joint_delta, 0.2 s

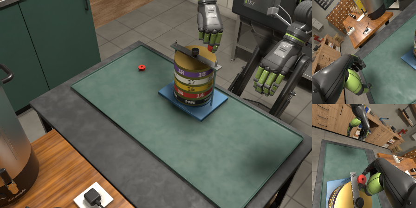R joints 119 13 -102 81 111 -54 13, 508 78 283, 0 -1 -100, 58 81 -1, 14, tips 15 26 124, 15 64 126, 6 45 63, -10 43 56, -22 42 51. L joints 79 57 -48 103 68 -92 33, 522 300 262, 0 0 -100, -100 6 0, 53, tips 15 -13 124, 21 -81 125, 4 -80 125, -13 -80 122, -27 -83 110. Torso joints 406. Camera 1241 614 899, -47 -54 -70, -73 68 -3

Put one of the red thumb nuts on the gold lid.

R484469502481491512494487t501515496i502485496m500500500r500500500l500500500 L500499500501499500502499t500501500i500500500r500500500 T501
